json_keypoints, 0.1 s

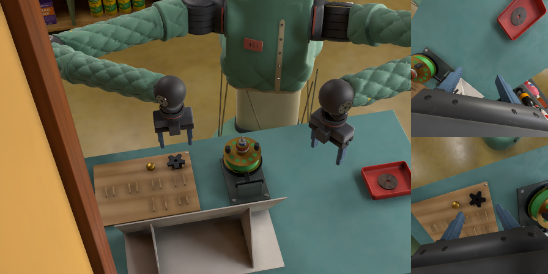R 631 -223 113, 0 0 -100, -28 96 0, 71. L 689 211 203, 0 0 -100, 61 79 0, 75. Camera 1808 104 1514, -65 -13 -75, -16 99 -4
{"right": {"points": [630.5, -223.7, 233.1, 643.2, -266.9, 112.9, 618.0, -179.5, 113.3]}, "left": {"points": [688.6, 211.3, 323.3, 718.1, 248.7, 203.3, 659.4, 173.5, 203.4]}}

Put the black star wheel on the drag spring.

{"right": {"points": [630.6, -232.3, 202.4, 644.5, -275.3, 82.3, 615.8, -188.9, 82.5]}, "left": {"points": [688.4, 211.5, 323.4, 717.8, 248.7, 203.3, 659.1, 173.5, 203.6]}}
